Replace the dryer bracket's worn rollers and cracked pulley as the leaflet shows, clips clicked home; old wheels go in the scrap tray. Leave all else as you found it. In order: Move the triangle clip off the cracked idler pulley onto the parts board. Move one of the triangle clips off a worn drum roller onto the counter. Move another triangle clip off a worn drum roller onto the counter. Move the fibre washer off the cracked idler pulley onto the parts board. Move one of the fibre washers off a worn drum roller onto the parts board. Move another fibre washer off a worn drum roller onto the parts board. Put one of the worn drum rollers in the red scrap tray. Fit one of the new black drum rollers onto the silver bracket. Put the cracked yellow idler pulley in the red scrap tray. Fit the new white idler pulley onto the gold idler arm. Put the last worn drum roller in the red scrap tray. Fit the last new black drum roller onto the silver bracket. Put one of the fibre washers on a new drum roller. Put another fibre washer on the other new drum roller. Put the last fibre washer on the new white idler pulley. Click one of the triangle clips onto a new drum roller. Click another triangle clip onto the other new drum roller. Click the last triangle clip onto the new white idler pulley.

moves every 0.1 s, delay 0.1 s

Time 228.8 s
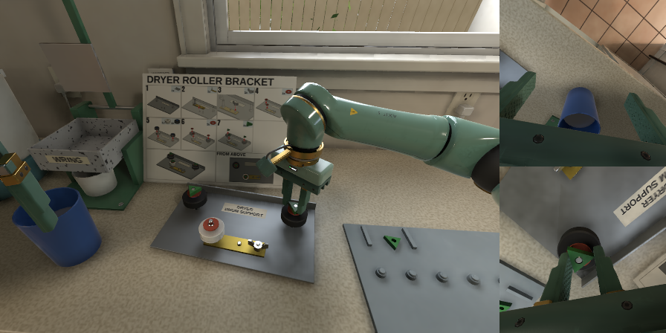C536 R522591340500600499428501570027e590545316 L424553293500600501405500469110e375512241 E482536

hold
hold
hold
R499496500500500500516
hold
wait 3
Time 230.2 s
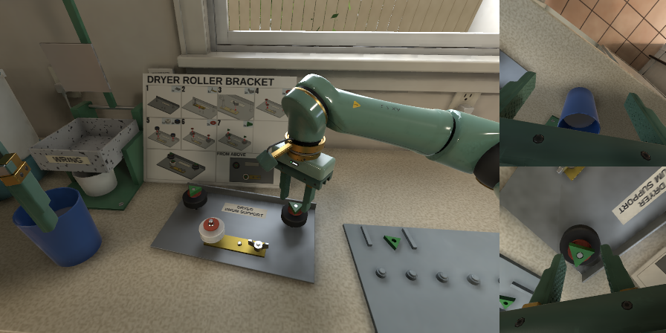C536 R522587340500600499428501570043e591543316 L424553293500600501405500469110e375512241 E482536

R534500492
R539505491
R540506491
R540506490
R540506490
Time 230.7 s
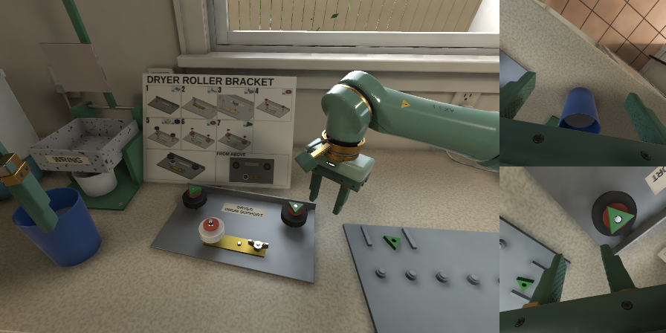C536 R539586336499600499428500570043e605542306 L424553293500600501405500469110e375512241 E482536

R539505490
R539504489
R539505488
R539506488
R536510489
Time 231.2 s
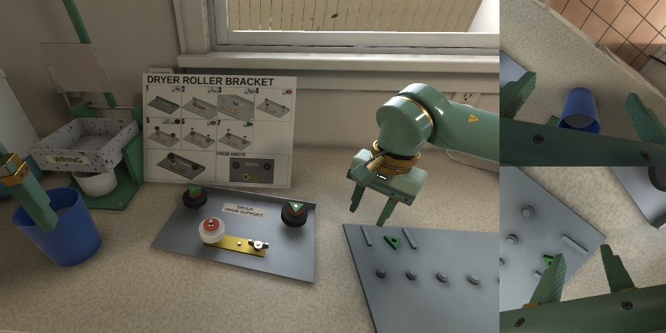C536 R560589331499600499428500570043e620542290 L424553293500600501405501469110e375512241 E482536

R531515490
R520521494
R509523498
R503519500
R501512499
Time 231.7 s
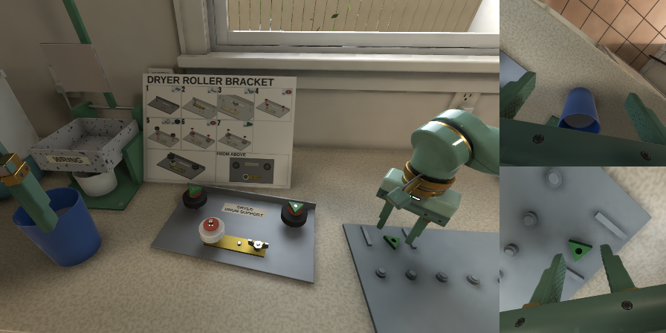C536 R573598327499600499428501570043e627542278 L424553293500600501405500469110e375512241 E482536

R501505499
R501502499
R500502499
R500504499
R500503499
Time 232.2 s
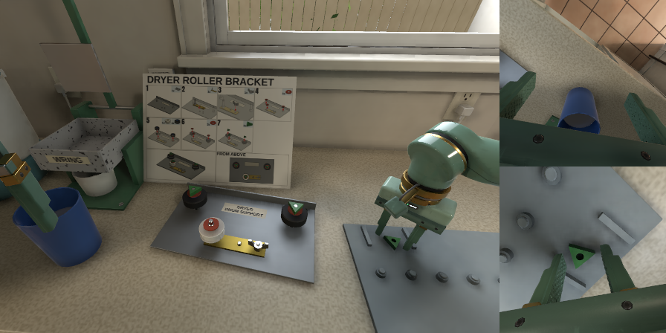C536 R573602326500600499428501570043e627542278 L424553293500600501405500469110e375512241 E482536

R501502499
hold
R500500500
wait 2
R499500500
R499500501
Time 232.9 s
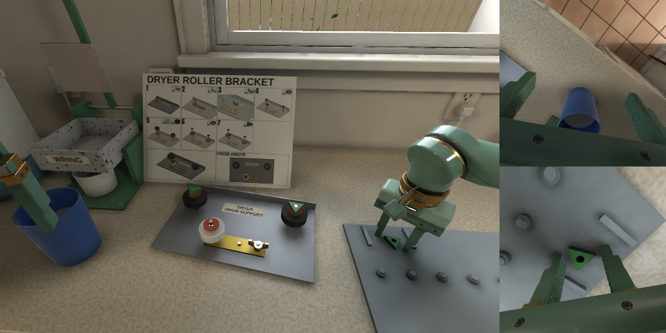C536 R573603326500600499428501570043e627543278 L424553293500600501405500469110e375512241 E482536

R499500501
hold
hold
hold
R500500499500500500460
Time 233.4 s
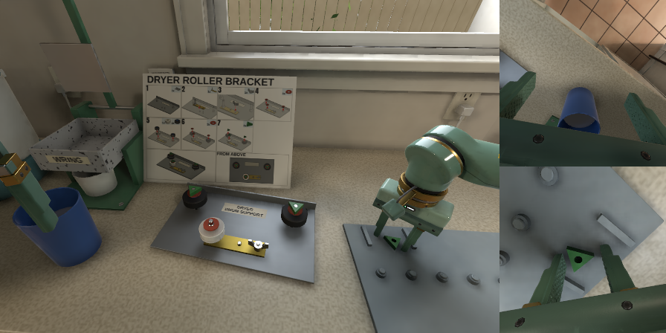C536 R573603327500600499428501570043e627543278 L424553293500600501405500469110e375512241 E482536

R500500500500500500460
R500500500500500500473
hold
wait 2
R500495499
R499489499
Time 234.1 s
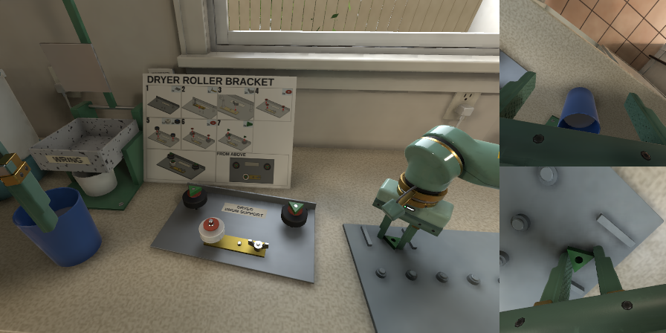C536 R573603327500600499428501570027e627543278 L424553293500600501405500469110e375512241 E482536

R499480500
R497473501
R486472500
R473475499
R463481498
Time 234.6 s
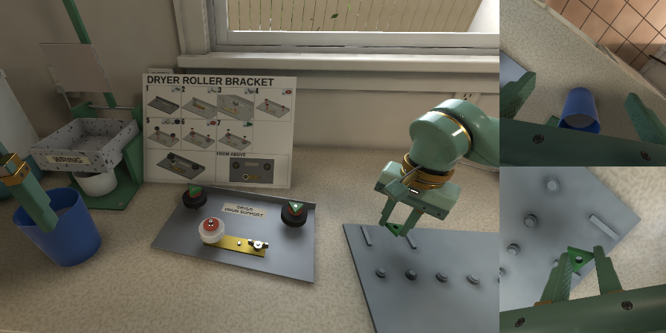C536 R569592327500600499428500570027e626542280 L424553293500600501405500469110e375512241 E482536

R458487498
R457490498
R458490499
R457488500
R456488500
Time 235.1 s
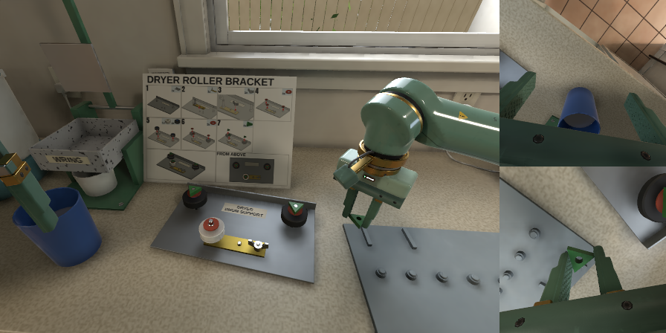C536 R547585327500600499428501570027e615542297 L424553293500600501405500469110e375512241 E482536

R456490499
R457493498
R457495499
R457498501
R456500502
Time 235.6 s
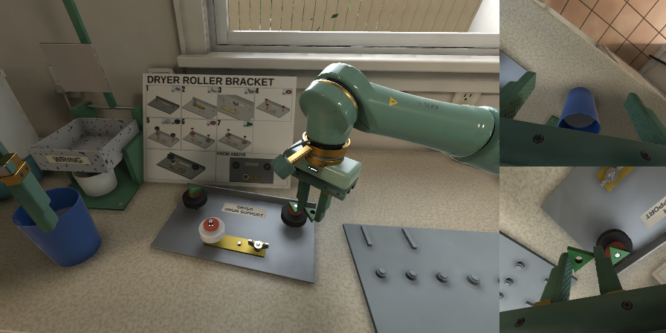C536 R524581327500600498429501570027e596542313 L424553293500600501405500469110e375512241 E482536

R456500502
R456499502
R457498502
R457499502
R456501502
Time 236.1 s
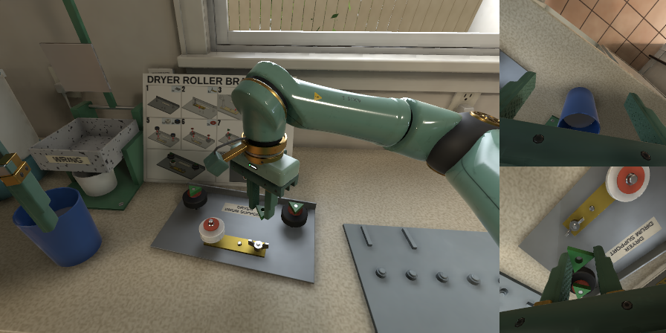C536 R501581328500600498428501570027e574541322 L424553293500600501405500469110e375512241 E482536

R456501502
R457501502
R465504502
R475509502
R487511501
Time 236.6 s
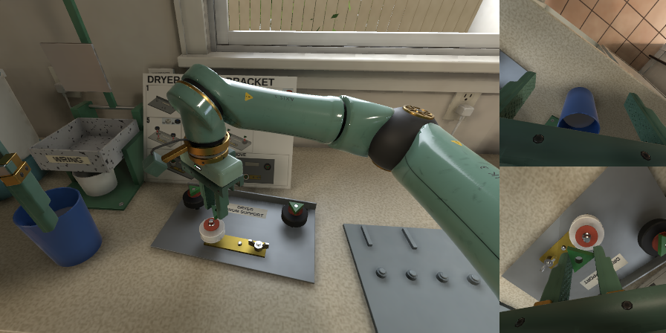C536 R480582329500600498428501570027e553540324 L424553293500600501405500469110e376512241 E482536

R495510500
R499506499
R500503499
R500501499
R500501500
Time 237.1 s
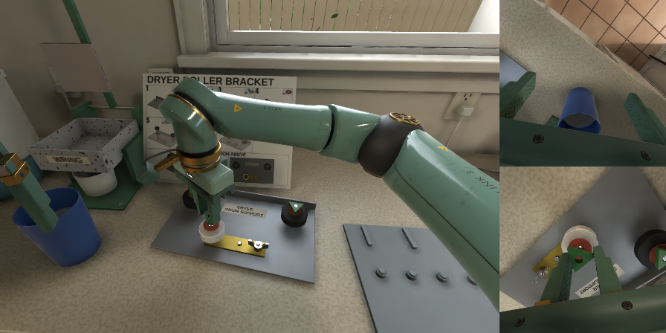C536 R478586329500600499428501570027e550542324 L424553293500600501405500469110e375512241 E482536

R500501500
R500502500
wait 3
R500500499
hold
hold
R501500500
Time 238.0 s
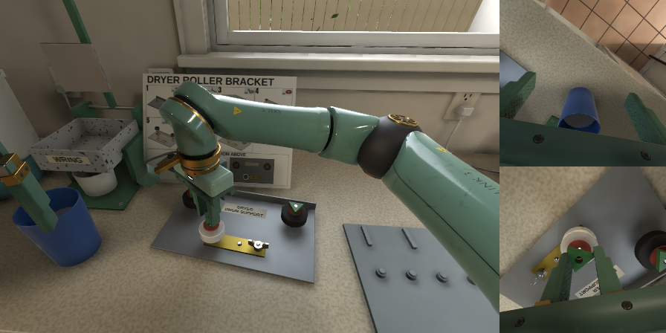C536 R477587329500600499428501570027e549543324 L424553293500600501405500469110e375512241 E482536

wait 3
R500499499
hold
R500500499
hold
R500501499
R500502500
hold
R501501500
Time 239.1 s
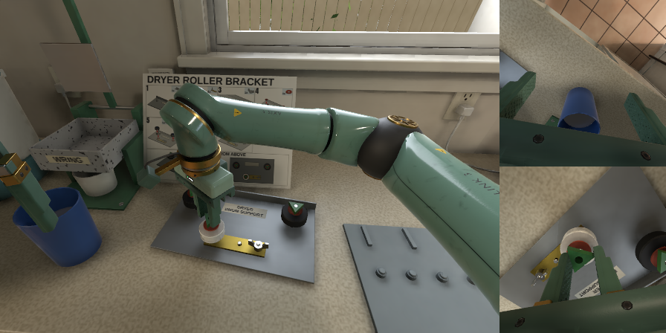C536 R477588329500600499428501570027e549543324 L424553293500600501405500469110e375512241 E482536

R501501500
hold
hold
R500500500
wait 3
R500501500e500504500
hold
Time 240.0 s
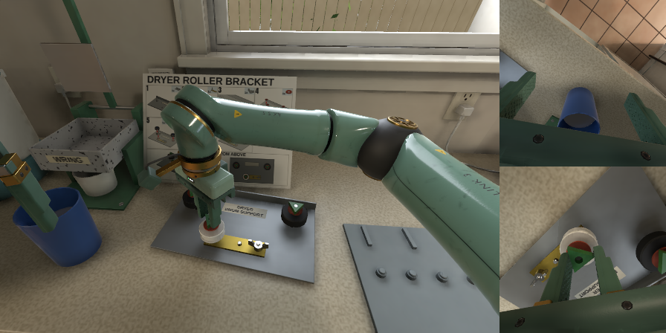C536 R477588329500600499428501570027e550544324 L424553293500600501405500469110e375512241 E482536

R501502500
hold
R501502500
R500503499
R500503499
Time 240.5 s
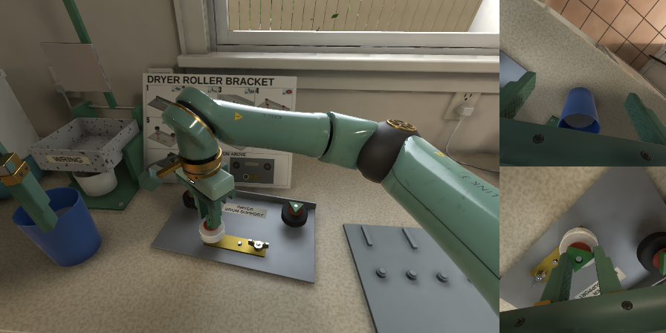C536 R478589329500600499428501570027e550545324 L424553293500600501405500469110e375512241 E482536

R500503499
R500504500
R500505500
hold
R500506500
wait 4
R500505500
R500504500
R500502500
R500501500
R500500500
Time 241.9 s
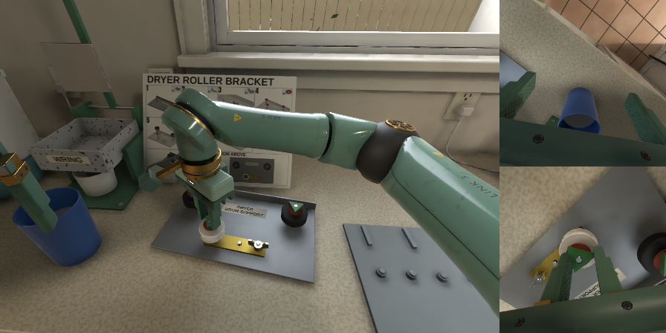C536 R477589329500600499428501570027e549545324 L424553293500600501405500469110e375512241 E482536

R499499500
R499498500
R500497500
hold
R500496500
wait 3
R500496500500500500517
hold
hold
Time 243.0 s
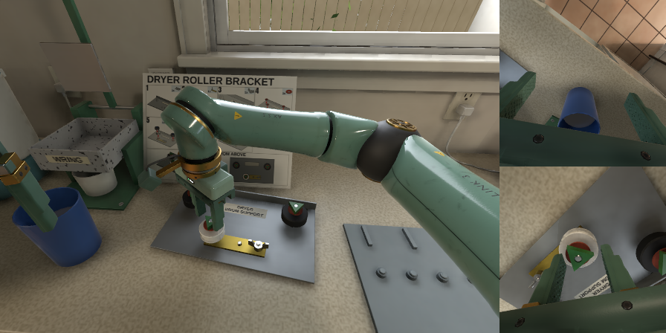C536 R477589329500600499428501570044e550545324 L424553293500600501405500469110e375512241 E482536

hold
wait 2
R501496499500500500540
R501491499500500500540
R501482499501500500540
R503475498501500500533
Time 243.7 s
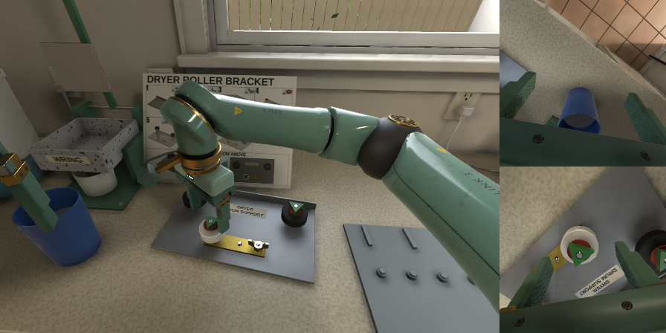C536 R478586329500600498429501570085e550543324 L424553293500600501405500469110e375512241 E482536

R513472494500500500500
R524474491
R533479488e529493500
R537484485
R539488485
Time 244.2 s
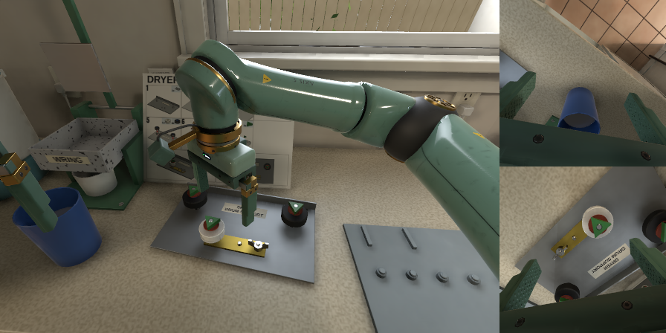C536 R488574325499600499428500570110e557536324 L424553293500600501405500469110e375512241 E482536

R539489486
R539488486
R539487486
R539488486
R540490486
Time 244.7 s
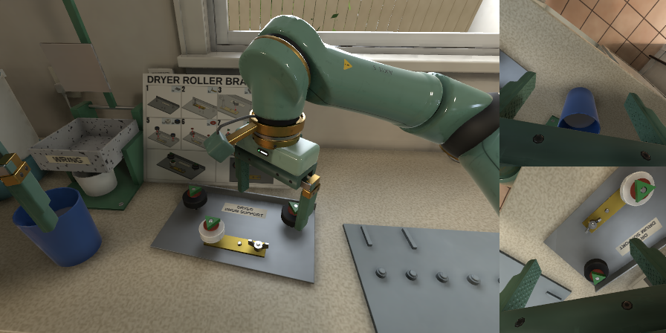C536 R508567318499600499428500570110e576534321 L424553293500600501405501469110e375512241 E482536

R540490486
R539489485e534500485
R535490486
R529492489
R521494492
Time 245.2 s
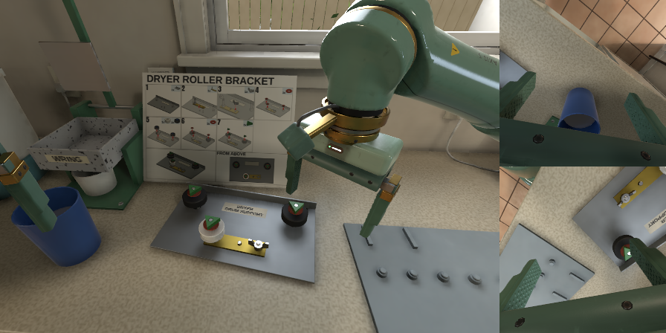C536 R527562311499600499428500570110e595532313 L424552293500600501405501469110e375512241 E482536

R514496494
hold
R502499499
hold
hold
E499500
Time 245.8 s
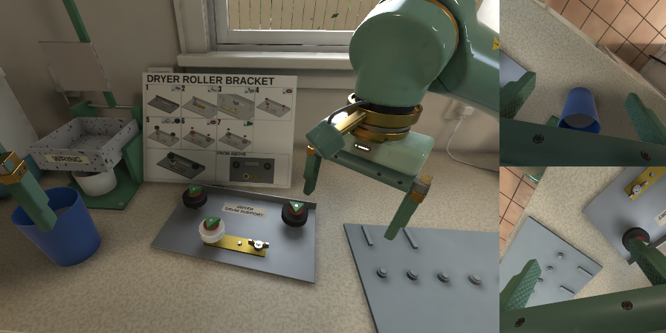C536 R532560309500600499428501570110e600531309 L424553293500600501405500469110e375512241 E482536

E484499
E457497
E422495
E390493
E366491
E355490
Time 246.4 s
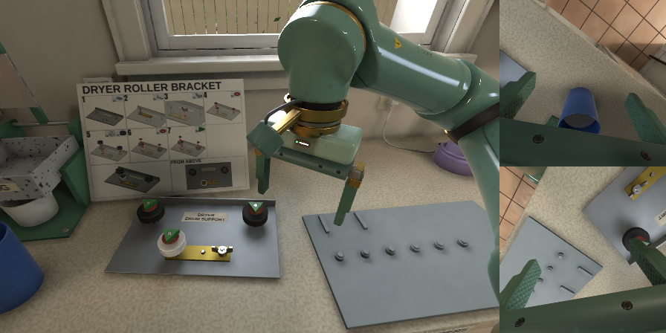C535 R510561315500600499413501549110e576532333 L410553272500600501416500446110e377512209 E467535

E357490
E373492
E400494
E435496
hold
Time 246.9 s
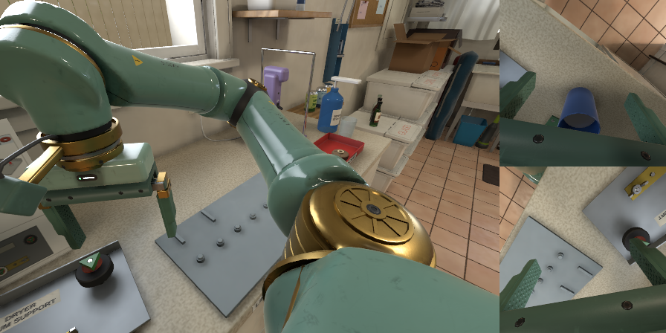C532 R452562302501600499402501481110e490533359 L403554204499600501471500404110e419513135 E427532

hold
hold
hold
hold
hold
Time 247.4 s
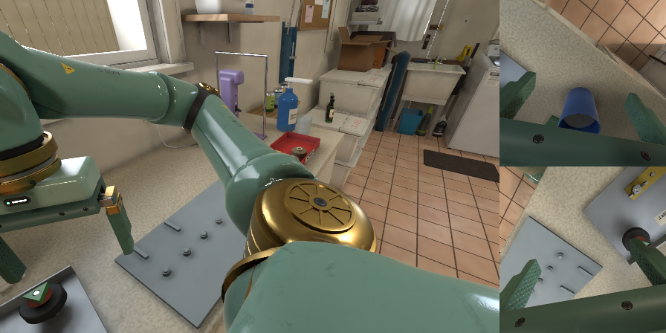C532 R444562296501600499405501470110e475533357 L407554194499600501482500402110e430513126 E420532

hold
hold
hold
hold
hold
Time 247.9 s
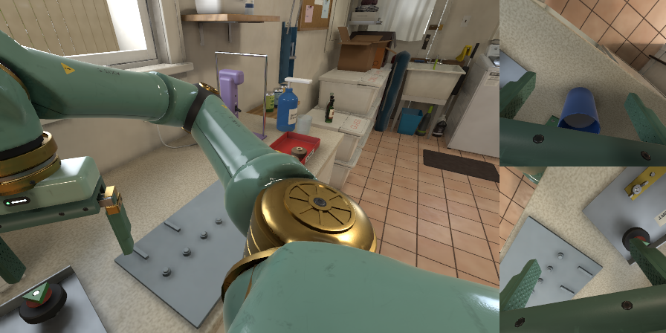C532 R444562296501600499405501470110e475533357 L407554194499600501482500402110e430513126 E420532

done
